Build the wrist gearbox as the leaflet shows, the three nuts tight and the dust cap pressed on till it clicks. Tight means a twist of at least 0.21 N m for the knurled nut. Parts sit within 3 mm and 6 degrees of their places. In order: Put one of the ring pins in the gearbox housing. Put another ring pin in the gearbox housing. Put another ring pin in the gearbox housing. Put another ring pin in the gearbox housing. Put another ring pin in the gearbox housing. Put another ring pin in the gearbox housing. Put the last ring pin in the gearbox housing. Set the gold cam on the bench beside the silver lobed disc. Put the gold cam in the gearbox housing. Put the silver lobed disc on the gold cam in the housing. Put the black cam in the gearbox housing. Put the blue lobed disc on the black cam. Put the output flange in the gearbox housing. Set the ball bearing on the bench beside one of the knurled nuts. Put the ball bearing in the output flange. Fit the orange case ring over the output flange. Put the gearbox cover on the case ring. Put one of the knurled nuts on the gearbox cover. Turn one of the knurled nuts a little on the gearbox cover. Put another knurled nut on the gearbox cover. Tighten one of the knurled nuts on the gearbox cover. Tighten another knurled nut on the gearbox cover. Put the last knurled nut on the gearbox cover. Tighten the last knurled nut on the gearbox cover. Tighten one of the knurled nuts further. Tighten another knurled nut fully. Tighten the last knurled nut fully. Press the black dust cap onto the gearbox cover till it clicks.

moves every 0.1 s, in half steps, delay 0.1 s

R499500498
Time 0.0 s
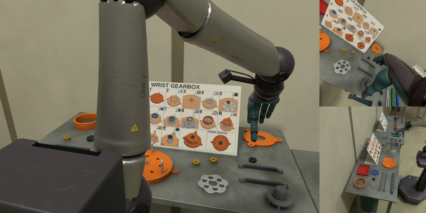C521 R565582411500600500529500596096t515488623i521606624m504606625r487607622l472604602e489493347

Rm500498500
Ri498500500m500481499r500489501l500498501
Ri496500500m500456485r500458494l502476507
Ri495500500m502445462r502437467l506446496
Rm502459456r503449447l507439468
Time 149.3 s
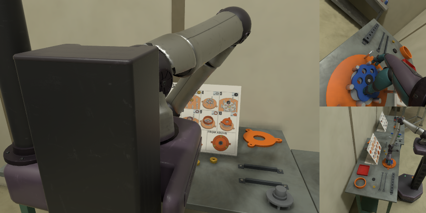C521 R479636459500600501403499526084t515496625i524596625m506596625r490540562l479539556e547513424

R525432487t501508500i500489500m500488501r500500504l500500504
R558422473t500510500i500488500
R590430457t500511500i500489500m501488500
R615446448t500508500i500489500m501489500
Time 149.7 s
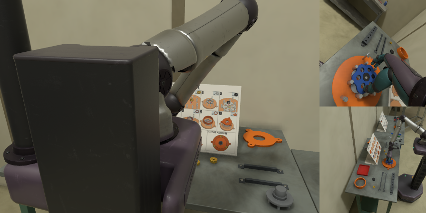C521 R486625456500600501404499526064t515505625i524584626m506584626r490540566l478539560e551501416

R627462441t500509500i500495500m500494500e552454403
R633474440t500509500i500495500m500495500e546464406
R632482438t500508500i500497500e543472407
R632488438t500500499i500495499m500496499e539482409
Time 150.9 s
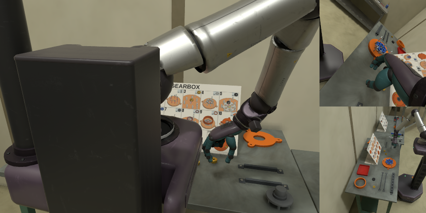C521 R550618428499600500403499525041t515519625i523575626m507575625r490541566l479539560e568494376

R632504438
R632506438499498498500
R632512438
R631516439
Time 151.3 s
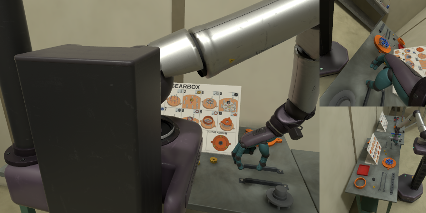C521 R572619418500600500403499525041t515519625i523575626m507576625r490540566l479539560e571498368

R612526447
R583534460
R548534475
hold
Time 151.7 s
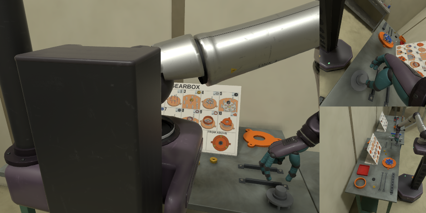C521 R590624410499600500403499525041t515519625i523575626m507576625r490540566l479539560e574507365

R507510495
hold
hold
hold
hold
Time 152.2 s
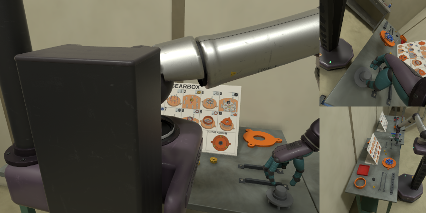C521 R592626409500600500403500525041t515519625i523575626m507576625r490540566l479539560e575511365

hold
R496496500
hold
hold
R496498500
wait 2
R497514497
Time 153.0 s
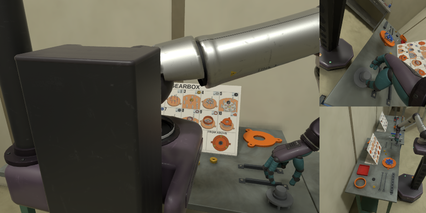C521 R592626409500600500403500525041t515519625i523575626m507576625r490540566l479539560e575511365

R498528496
R498538496
R499538498
R497532499
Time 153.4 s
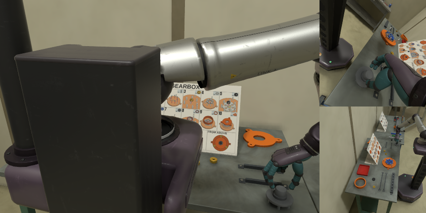C521 R592630409500600500403500525041t515519625i523575626m507576625r490540566l479539560e576514366

R497522499
R497512499
hold
hold
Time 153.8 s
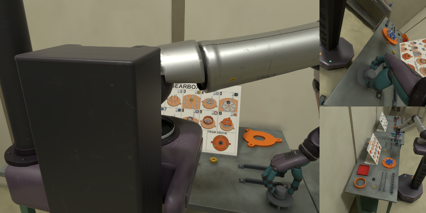C521 R592634409500600500403500525041t515519625i523575626m507576625r490540566l479539560e576517366

Rt500506500i500494500m500495500
hold
Rt500506500i500494500m500495500
Rt500505500i500494500m500495500
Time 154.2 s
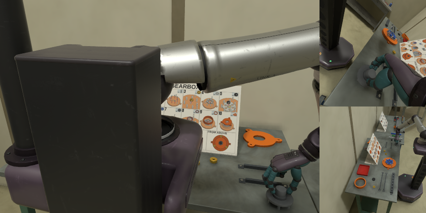C521 R592634409500600500403500525032t515524625i523570626m506571625r490540566l479539560e576517366

Rt500502500i500494500m500495500
Rt500500499i500499500m500495500
Rm500495500
Rt501503499i500496499m500499500
Rt501514497i499491498m500496498r500500498l500500499
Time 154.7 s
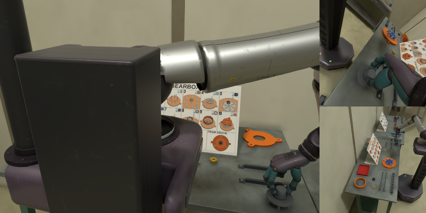C521 R592634409500600500403500525027t515524624i524567626m507566626r490540566l479539560e576517366

Rt502522494i499487496m499492496r500500497l500500497
R497494499t502522494m499491496l501500497
R496476500r500500497
R490452502500502500500r500500497l501501497
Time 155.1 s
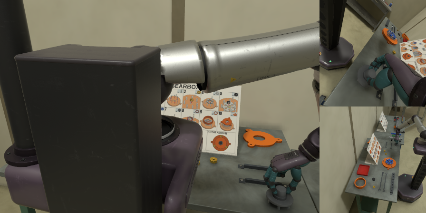C521 R592634409500600500403500525023t514527624i525565625m506565625r490540563l479539557e576517366

R475420508500504500500t503524493i497487496m500490496
R455394517500506500500t503526491i497486495m500488495r500500497l500500498
R430394530500508500500t503528490i497484495m500487495r500500497l500500498
R408406540500510500500l500500498
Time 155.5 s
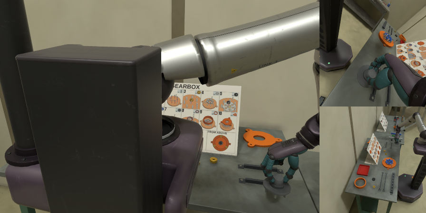C521 R588622411500600500404500527023t514527624i524565625m506565625r490540560l479540554e574508365

R392426547500510500500r500501498l500501498
R383442551500510500500m500487494e465424515
R377456553500512500500e468436521
R373466553500512500500r499501499l500501499e470448526
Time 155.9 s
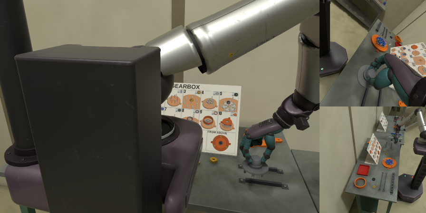C521 R571610419501600500405501532023t514527624i524565626m506565625r490541558l479541552e569493365

R371474554501512502500e473458529
R371480554501512502500
R371486554501512502500r500501499
R372490556500512500500
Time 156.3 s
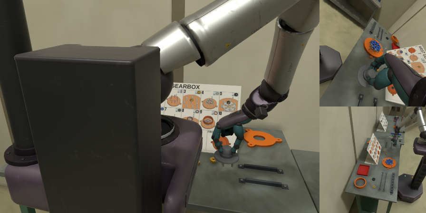C521 R547607429500600500408500540023t514527624i524565626m506565625r490542557l478541551e563484372

R371494554500514500500
R370494556502514499500
R371498554502512499500
R371500554502512499500
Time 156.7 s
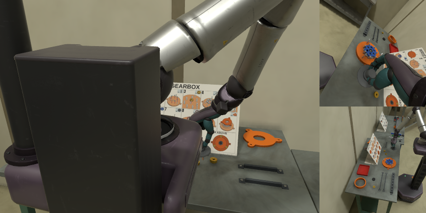C521 R528607438501600499411501546023t514527624i524565626m506565625r490542556l478542551e561482378

R371504554501512502500
R371508554501512502500
R372514556501510502500
R375520554502510499500
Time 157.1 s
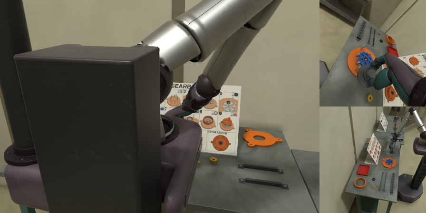C521 R507608447500600499414501552023t514527624i524565626m506565625r490542556l478542551e558484390

R380534550502508499500
R391546545502508499500
R420556532
R453556518501504502500
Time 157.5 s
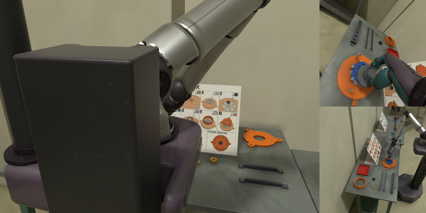C521 R488615456501600499417501556023t514527624i524565626m506565625r490542556l478542551e552491407

R481538506
hold
R499502498502502499500
hold
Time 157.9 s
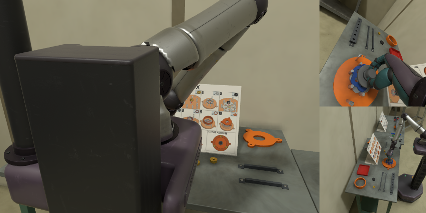C521 R484622458500600499418500557023t514527624i524565626m506565625r490542556l478542551e552500414

hold
hold
R499498498
R499502498500498500500
R499506498
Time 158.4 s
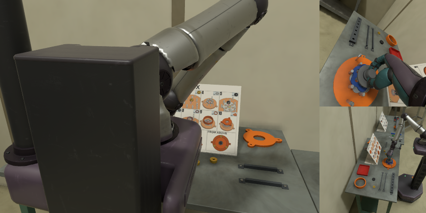C521 R484622458500600500418500557023t514527624i524565626m506565625r490542556l478542551e552500414

R501508497
R501508497
R501510497t504528490
R501510497
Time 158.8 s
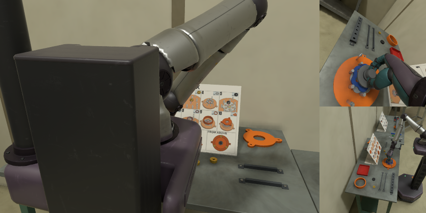C521 R484624458500600500418500557023t514527624i524565626m506565625r490542556l478542551e552502415

R499510498
R499508498
R499508498
R499510498
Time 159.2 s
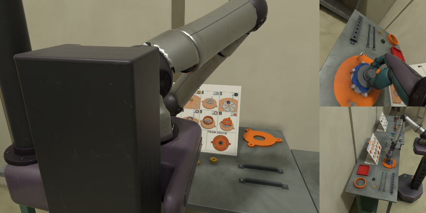C521 R484626458500600500418500557023t515527624i524565626m506565625r490542556l478542551e553504415

R500512496
R498512496
R499496498
R497488499
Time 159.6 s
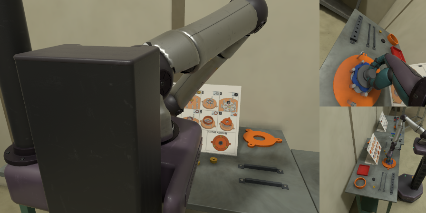C521 R484627458500600500418501557023t515527624i524564626m506565625r490542556l478542551e553505415

hold
hold
hold
hold
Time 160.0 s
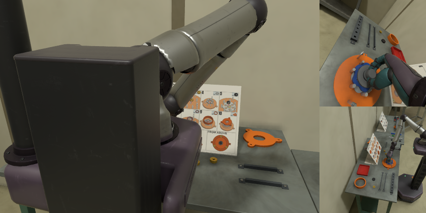C521 R484627458500600500418501557023t514527624i524564626m506565625r490542556l478542551e553504415

R499486498
R498478496
R498470496
R501472497
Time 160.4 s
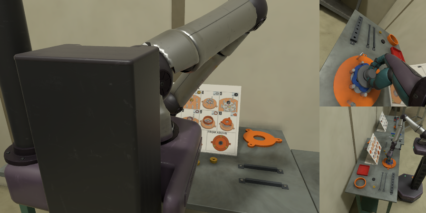C521 R484624457500600500418500557023t515527624i524564626m506565625r490542556l478542551e552502415

R502478499
hold
R499492498
hold
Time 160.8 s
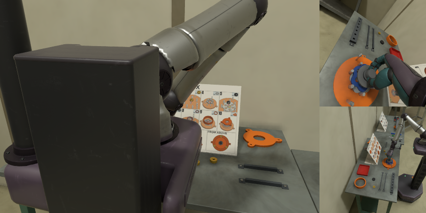C521 R484622458500600500418500557023t515527624i524564626m506565625r490542556l478542551e552500414

hold
hold
R501496497t504528490i497483494
R503496497
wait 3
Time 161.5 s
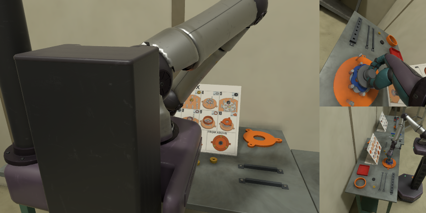C521 R484622457500600500418500557023t515527624i525564626m506565625r490542556l478542551e552500414

hold
R501498497
R501502497500496500500
R502506499
R501508497
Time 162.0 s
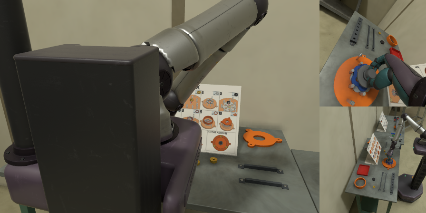C521 R484623457500600500417500556023t515527624i525564626m506565625r490542556l478542551e552500414

R501510497
R501510497
R501510497
R499508498
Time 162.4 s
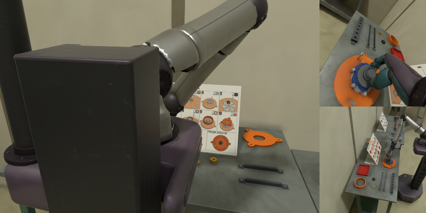C521 R484625457500600499417501555023t515527624i525564626m506565625r490542556l478542551e552502414

R499508498
R499508498
R499510498
R499510498
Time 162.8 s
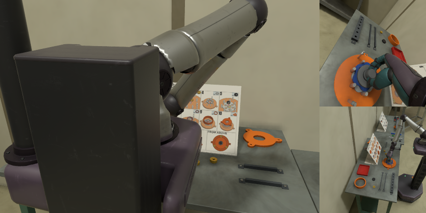C521 R484627457500600499417501555023t515527624i525564626m506565625r490542556l478542551e553505415

R499508498
hold
hold
hold
R499496498
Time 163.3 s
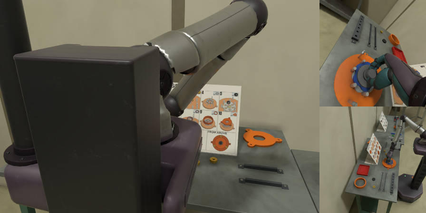C521 R484628457500600500417500555023t515527624i525564626m506565625r490542556l478542551e553506415

hold
hold
hold
R499496498
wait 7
R499498498t503523493i497486495m500491496
Rt501509498i499495499m500496499
Rt500499500i500501500m500501500
Rt500497500i500503500m500503500
Rt500496500i500505500m500505500
R501500497t500494500i499509500m500509500r500498503l500499503
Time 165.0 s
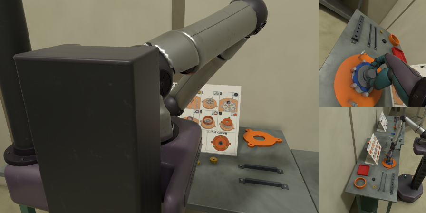C521 R484628457500600500417500555029t515523625i525567626m506568625r490542556l478542551e553506415

Rt500496500i499507500m500506500r500498506
Rt500498500i499504500m500503500r500498506l501497504
R501496497t500501500r500500503l501499504
R501476497i500499500r500500502l501499504
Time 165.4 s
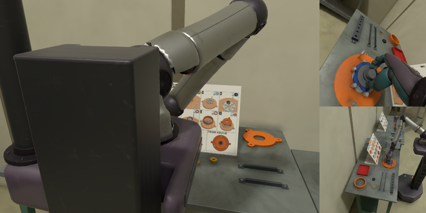C521 R484628457500600500417501555039t515519625i524574626m506574625r490540562l479539556e553506415

R501452493r500500502
R501436462502496499500r500500502l500500502
R499436428504494498500r500500502
R500454409504494498500r500500502l500500501
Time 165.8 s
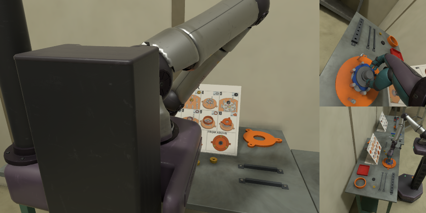C521 R484621455501600500416500554038t515520625i524573626m506574625r490540564l479539559e552500413

R500476415504496498500
R499492442
R500498470
hold
